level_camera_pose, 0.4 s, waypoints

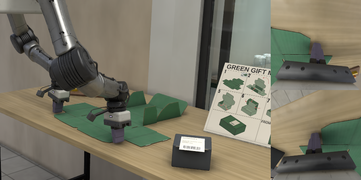R -39 515 1363, 9 99 -11, -64 14 75, 0. L -318 515 1693, -9 99 10, -64 -14 76, 0. Base. Camera 532, 1 24 97, 100 -4 0
R490629591509599489436514575000 L420629673491599510436486576000 B500500500

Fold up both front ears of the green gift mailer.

R489630593509599489436514575000 L422630671491599510436486576001
